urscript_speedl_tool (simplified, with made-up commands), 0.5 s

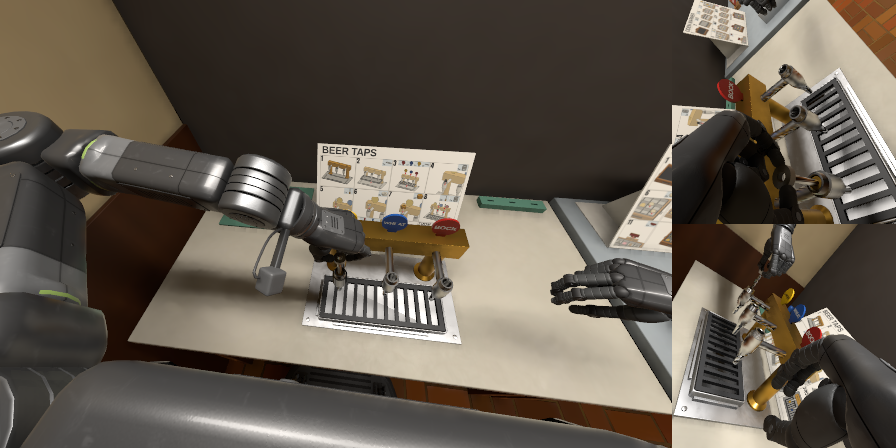R 412 401 128, -36 91 18, -82 -40 41, 26, tips 15 26 124, 24 67 126, 7 68 126, -10 40 66, -21 39 60. L 7 389 208, -1 99 13, -100 0 -5, 10, tips 17 -28 107, 18 -63 108, 6 -44 68, -10 -42 60, -22 -40 54. Base. Head 7 52. Camera 623, 0 80 60, 100 0 0

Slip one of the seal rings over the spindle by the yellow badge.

right: speedl(in_tool([0.000, 0.000, 0.000, 0.00, 0.00, 0.00]), a=5)
right: rq_move(185)
right: set_thumb([0.000, 0.000, 0.000])
right: set_index([0.000, 0.000, 0.000])
right: set_middle([0.000, 0.000, 0.000])
right: set_ring([0.000, 0.000, 0.000])
right: set_little([0.000, 0.000, 0.000])
left: speedl(in_tool([0.000, -0.001, 0.004, -0.02, -0.02, 0.00]), a=5)
left: rq_move(234)
left: set_thumb([0.000, 0.000, 0.000])
left: set_index([0.000, 0.000, 0.000])
left: set_middle([0.000, 0.000, 0.000])
left: set_ring([0.000, 0.000, 0.000])
left: set_little([0.000, 0.000, 0.000])
set_base([0.000, 0.000, 0.000])
set_head([0.00, 0.00])
